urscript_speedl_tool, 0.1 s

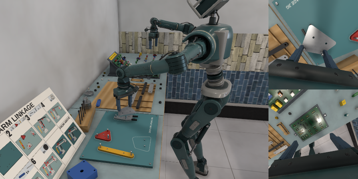R 163 412 1789, 0 100 0, 49 0 87, 110. L -62 573 1010, 0 100 0, -79 0 -62, 66. Base. Camera 652, 0 42 91, 100 1 0

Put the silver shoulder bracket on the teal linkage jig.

speedl(in_tool([0.000, 0.000, 0.000, 0.00, 0.00, 0.00]), a=5) # right
rq_move(0) # right
speedl(in_tool([0.198, 0.117, -0.002, 0.01, 0.03, -1.08]), a=5) # left
rq_move(121) # left
set_base([0.000, 0.000, 0.00])
